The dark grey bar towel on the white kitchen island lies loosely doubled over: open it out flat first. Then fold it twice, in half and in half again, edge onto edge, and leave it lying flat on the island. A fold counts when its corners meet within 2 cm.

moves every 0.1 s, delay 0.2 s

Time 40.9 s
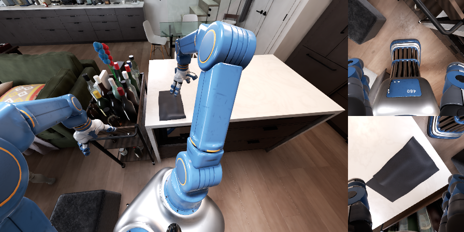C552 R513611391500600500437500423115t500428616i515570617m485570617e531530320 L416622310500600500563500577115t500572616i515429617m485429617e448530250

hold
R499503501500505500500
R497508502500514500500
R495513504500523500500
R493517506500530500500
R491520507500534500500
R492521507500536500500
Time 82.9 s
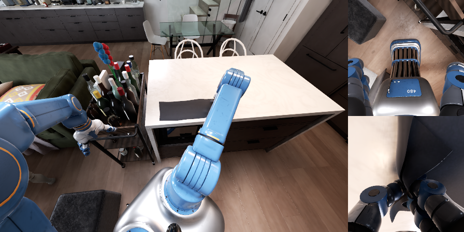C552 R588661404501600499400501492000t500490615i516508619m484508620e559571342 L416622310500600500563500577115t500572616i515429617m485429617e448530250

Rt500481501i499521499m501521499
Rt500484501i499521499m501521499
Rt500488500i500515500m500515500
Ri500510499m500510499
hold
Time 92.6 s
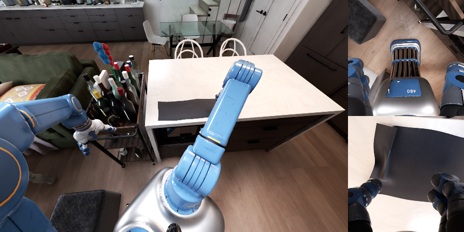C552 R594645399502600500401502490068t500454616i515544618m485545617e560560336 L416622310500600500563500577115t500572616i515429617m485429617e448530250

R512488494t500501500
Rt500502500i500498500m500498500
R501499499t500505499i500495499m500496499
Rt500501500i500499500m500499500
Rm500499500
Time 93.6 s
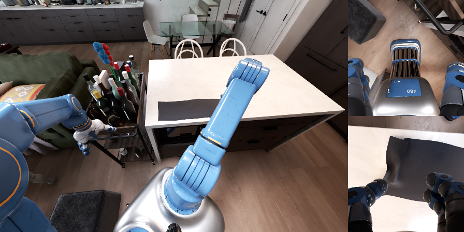C552 R598643394503600500401502489051t500463616i515536618m485537617e562557333 L416622310500600500563500577115t500572616i515429617m485429617e448530250

R491529488t500512500i500487500m500488500
R495526492500499499500t500504500i500495500m500494500
R498522496t500504498i500496498m500496498
R500516498t500504499i500496499m500497499
R500508499t500502499i500497499
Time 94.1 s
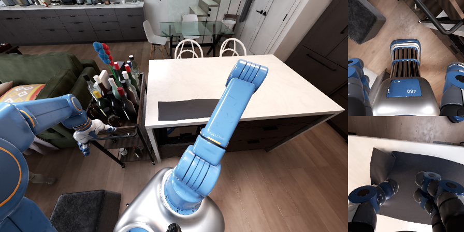C552 R594658388506600501401506486023t500477616i515522618m485523618e561557333 L416622310500600500563500577115t500572616i515429617m485429617e448530250

Rt500505498i500496498m500496499
Rt500499501i500500501m500501501
Rt500500501i500500501m500499501
Rt500501500i500499500m500499500
Rt500501500i500499500m500499500
Ri500498499m500498499
Rt500504498i500496498m500496498
Rt500499500i500500501m500499500
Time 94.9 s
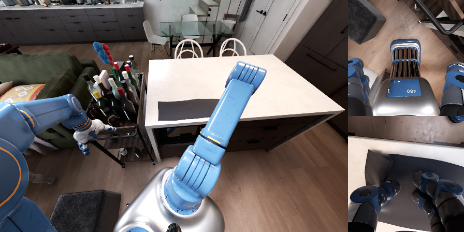C552 R594661388506600501401506486015t500481615i515518617m485519617e561559334 L416622310500600500563500577115t500572616i515429617m485429617e448530250

Rt500503499i500498499m500498499
Rt500505498i500496499m500496499
R500500500t500507497i500494497m500495498
R499504500t500498502i500501501m500501501
R499507500m500502502
R499507500500501501500
R499506500
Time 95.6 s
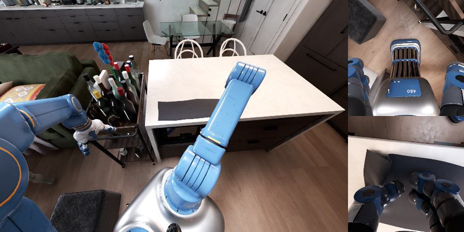C552 R594662388506600501401506486007t500485614i515514616m485516616e561559335 L416622310500600500563500577115t500572616i515429617m485429617e448530250

hold
hold
hold
R500500500
R500501500
R500502500
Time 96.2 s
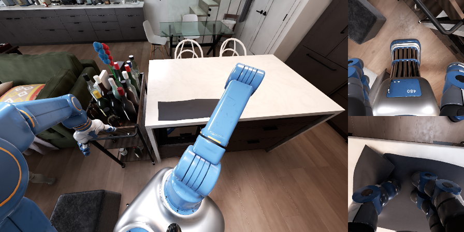C552 R593664388505600501401505487013t500481616i515517617m485518618e562561335 L416622310500600500563500577115t500572616i515429617m485429617e448530250

R501502500
R501502500
hold
R500501499
hold
hold
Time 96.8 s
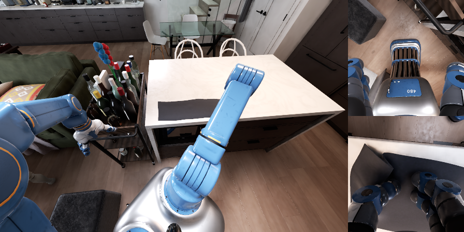C552 R593665388505600501401505487013t500481616i515517617m485518617e562561336 L416622310500600500563500577115t500572616i515429617m485429617e448530250

Ri500501501
hold
R500502500i500502501
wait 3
R501502500t500495500i501507501m500505500
R503502500t500488500i501514501m500512500
R505502500t500481499i500521500m500519499
R506502500t500475497i500525499m500525498
R505502500t500477498i500531497m500530497
R504502500t500481500i500536495m500533495
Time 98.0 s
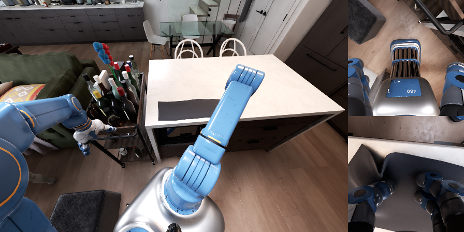C552 R595665388505600501401505487034t500470616i515526616m485527617e562562336 L416622310500600500563500577115t500572616i515429617m485429617e448530250

R504502501t500484501i500538492m500534493
R505502501t500486501i500538489m500534491
R505502500t500484501i500532489m500514501
R505501500t500483500i500521495m500507504
R505501501t500488500i500511499m500501505
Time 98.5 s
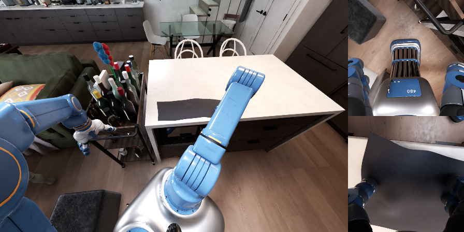C552 R597666389505600500401505487102t500444616i515568612m485568612e564564336 L416622310500600500563500577115t500572616i515429617m485429617e448530250

R505502501i500497505m500498505
R505503500t500497499i500487509m500495504
R505503500m499494504
R505502501m500492505
R506503501500500499500t500499500i500493504m499491505
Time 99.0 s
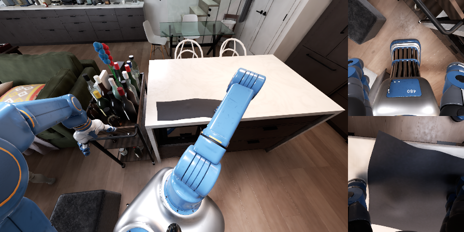C552 R600666389504600501401504487115t500429616i515577613m485576615e565565336 L416622310500600500563500577115t500572616i515429617m485429617e448530250

R506503500i500493504m500491505
R506503500i500492504m499490504
R506503500i500492504m500490504
R507503501i500492504
R506504500i500493503m500492503
